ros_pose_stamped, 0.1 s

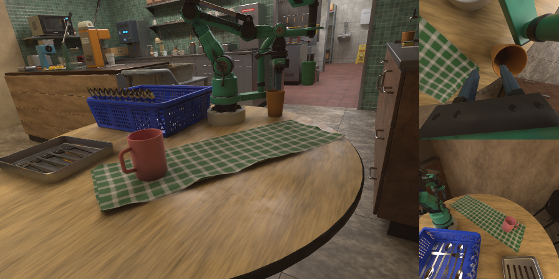R 62 175 124, -8 2 -100, -94 34 9, 36. Camera 868 -243 278, -91 18 -36, 22 97 -8
pose: {position: {x: 0.0621, y: 0.1750, z: 0.1243}, orientation: {x: 0.574, y: -0.817, z: -0.033, w: 0.028}}
gripper: {position: 0.0360}

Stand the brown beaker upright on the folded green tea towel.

pose: {position: {x: 0.0527, y: 0.1801, z: 0.1236}, orientation: {x: 0.586, y: -0.809, z: -0.040, w: 0.029}}
